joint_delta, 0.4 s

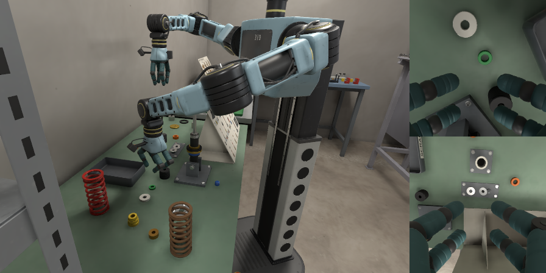R joints 129 67 -122 122 -75 86 -15, 399 -265 329, 0 1 -100, -43 -90 -1, 28, tips 19 -22 131, 19 22 131, -19 22 131, -19 -22 131. L joints 73 16 -102 79 -104 71 5, 469 36 81, 0 0 -100, 48 -88 0, 33, tips 19 25 109, 19 -24 109, -19 -25 110, -19 24 109. Torso joints 746. Base. Camera 522 731 511, -29 -87 -40, -95 30 3

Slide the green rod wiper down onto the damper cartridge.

R500500500500500500500499t500500500i500500500m500500500r500500500 L490462495408523482249499t500500500i500500500m500500500r500501500 B500500500
